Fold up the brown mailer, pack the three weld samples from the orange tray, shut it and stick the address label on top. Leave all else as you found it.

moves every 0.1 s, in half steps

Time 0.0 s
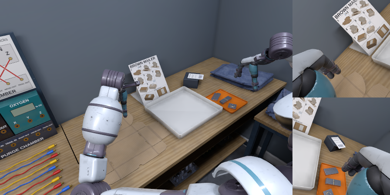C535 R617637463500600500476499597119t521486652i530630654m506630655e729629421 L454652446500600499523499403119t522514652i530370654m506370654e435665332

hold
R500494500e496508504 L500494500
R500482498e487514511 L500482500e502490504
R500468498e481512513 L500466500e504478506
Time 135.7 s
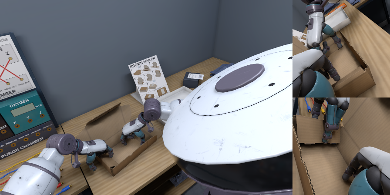C535 R462699423499600501400499510049t520511653i520606654m509554591e599669417 L427694391499600503428502430048t521486653i521389655m508447592e378651267

hold
Lm499495512
hold
hold
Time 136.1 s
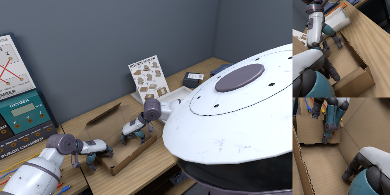C535 R462699423499600501400499510049t520511653i520606654m509554591e599669417 L427694391499600503428502430048t521486653i521389655m508446592e378651267

hold
hold
Li501500500m500497513
Li501500500
Li500499500
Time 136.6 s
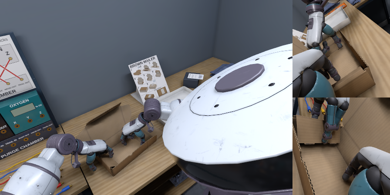C535 R462699423499600501400499510049t520511653i520606654m509554591e599669417 L427694391499600503428502430049t521486653i522389655m508446592e378651267

Li499500500
hold
R500528504
R500506504
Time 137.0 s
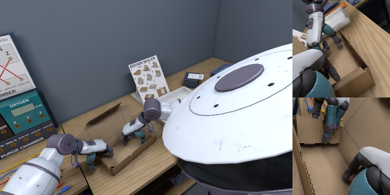C535 R462699423499600501400499510049t520511653i520606654m509554591e599669417 L427694391499600503428502430049t521486653i521389655m508446592e378652267

R500474506
R503432510498500500500 Lm500497513
R511408517494502500500t500499500i500501500m500500502 Lm500497513
R522412527492502500500i500501500
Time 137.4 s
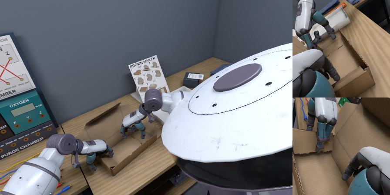C535 R465684425499600499401499511048t521511653i521605655m509554592e600665420 L427694391499600503428501431049t521486653i521389655m509446591e378651266

R517448523492502500500m500500501 Lm499498513
Rt500499500
Li501500500
hold
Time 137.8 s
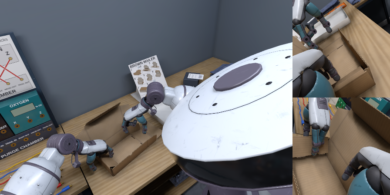C535 R467679427498600496401498511049t521511653i521606655m509554593e601661422 L427694391499600503428501431048t521486653i521389655m509447591e378651267

R494504504 L496504504500500500500
R496504504 L496504504
Lm499498510
Lm499497505
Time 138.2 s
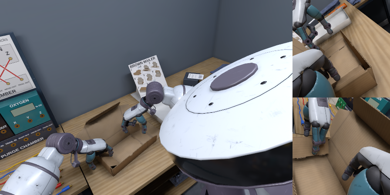C535 R466679427498600496401499511049t521511653i521606655m509554593e601661422 L426693391498600504428502431049t521486653i522388655m508447599e378651266

hold
Li499500500m500497503
hold
R500502504 L498532498494500498500i499501500m500498503
R502498506 L498556494490500497500m500498502
